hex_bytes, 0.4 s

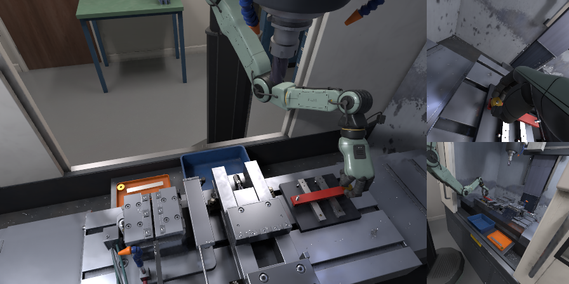R 434 711 494, 0 100 0, 6 0 -100, 19, tips 16 37 148, 31 73 149, 8 77 150, -13 51 67. Base. Camera 1730, 1 73 69, 100 -2 0

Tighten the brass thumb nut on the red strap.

7FA80B8027FD812BA8F648188047FF800800800800800800800800800800800800
